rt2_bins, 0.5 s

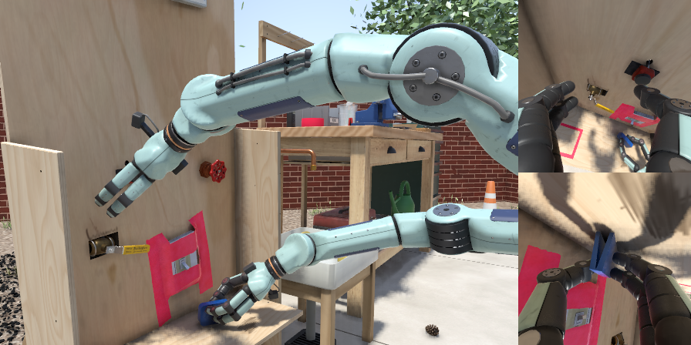R 978 -52 44, 68 47 -56, -69 68 -27, 18, tips 0 -19 175, 15 22 178, -15 20 178. L 973 218 386, 84 -2 -55, 26 -87 42, 100, tips 0 62 177, 15 -60 178, -15 -60 178. Camera 299 706 477, 58 -81 -7, -81 -58 1

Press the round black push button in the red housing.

0 128 128 128 128 128 128 250 128 128 128 128 128 128 128 128 128 136 128 128 128 128 128 87 128 128 128 128 128 128 128 128 128
